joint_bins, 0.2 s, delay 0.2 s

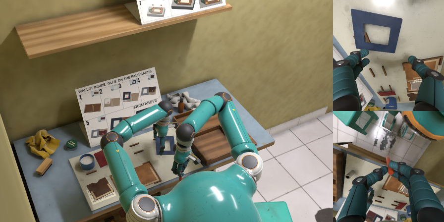R joints 126 44 -57 134 114 -97 5, 270 -29 152, 0 0 -100, -45 89 0, 2, tips 0 -9 145, 12 9 146, -12 11 147. L joints 124 30 -77 82 94 -94 61, 514 -49 73, 5 7 -100, -95 30 -3, 89, tips 0 54 146, 12 -51 147, -12 -52 147. Torso joints 357. Base. Camera -650 581 1524, 64 -36 -68, -46 -89 4

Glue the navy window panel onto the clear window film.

127 130 129 130 128 128 127 0 128 128 128 128 128 128 128 128 128 128 126 128 125 128 128 128 180 128 128 128 128 128 128 128 128 128 128 128 128 128
